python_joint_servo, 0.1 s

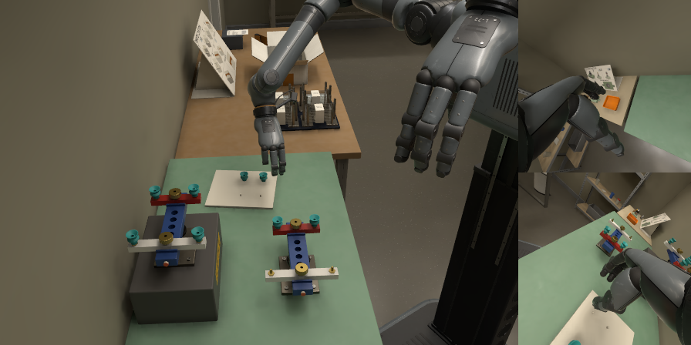R joints 6 100 -37 108 135 -41 -80, 401 -402 128, -1 1 -100, 41 91 1, 43, tips 17 17 124, 26 77 124, 6 76 125, -13 40 67. L joints 112 79 -77 90 -93 90 -129, 572 217 589, 0 0 -100, -95 -31 0, 96, tips 17 13 122, 29 -106 123, 6 -107 125, -18 -107 121. Torso joints 815. Base. Camera 982 519 875, -40 -71 -58, -85 52 -4
right.servo_j([0.098, 1.739, -0.639, 1.891, 2.359, -0.715, -1.389])
right.gripper.move(0.043)
right.move_thumb(0.017, 0.017, 0.124)
right.move_index(0.026, 0.077, 0.124)
right.move_middle(0.006, 0.076, 0.125)
right.move_ring(-0.013, 0.040, 0.067)
left.servo_j([1.952, 1.381, -1.336, 1.564, -1.630, 1.576, -2.246])
left.gripper.move(0.096)
left.move_thumb(0.017, 0.013, 0.122)
left.move_index(0.029, -0.106, 0.123)
left.move_middle(0.006, -0.107, 0.125)
left.move_ring(-0.018, -0.107, 0.121)
torso.move(0.815)
base.move(0.000, 0.000, 0.000)

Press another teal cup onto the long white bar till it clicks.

right.servo_j([0.013, 1.734, -0.630, 1.764, 2.479, -0.668, -1.462])
right.move_thumb(0.017, 0.016, 0.124)
right.move_middle(0.006, 0.077, 0.125)
right.move_ring(-0.013, 0.041, 0.066)
